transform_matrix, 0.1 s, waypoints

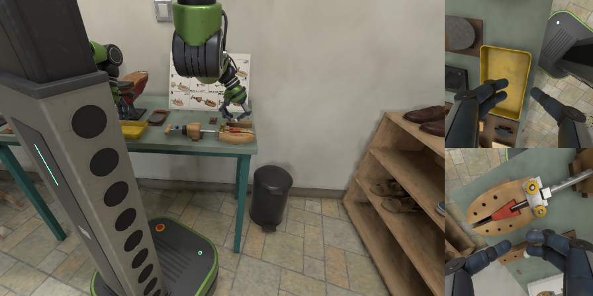R 436 -135 866, 8 2 -100, -14 99 1, 20, tips 0 -19 129, 12 18 131, -12 17 131. L 148 220 882, 15 8 -98, -85 -50 -17, 36, tips 0 27 145, 12 -25 146, -12 -26 146. Base. Camera -292 -503 1265, 72 42 -56, 52 -86 2
right matrix: -0.987 -0.137 0.082 0.436 -0.136 0.990 0.024 -0.135 -0.085 0.013 -0.996 0.866; gripper: 0.020; thumb: 0.000 -0.019 0.129; index: 0.012 0.018 0.131; middle: -0.012 0.017 0.131
left matrix: 0.511 -0.846 0.152 0.148 -0.859 -0.505 0.084 0.220 0.006 -0.173 -0.985 0.882; gripper: 0.036; thumb: 0.000 0.027 0.145; index: 0.012 -0.025 0.146; middle: -0.012 -0.026 0.146
base: 0.000 0.000 0.000

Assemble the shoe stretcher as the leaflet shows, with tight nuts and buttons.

right matrix: -0.942 -0.294 0.159 0.439 -0.268 0.948 0.169 -0.128 -0.200 0.117 -0.973 0.867; index: 0.012 0.018 0.130; middle: -0.012 0.017 0.130
left matrix: 0.509 -0.848 0.148 0.148 -0.861 -0.503 0.080 0.221 0.006 -0.169 -0.986 0.881; index: 0.012 -0.026 0.146
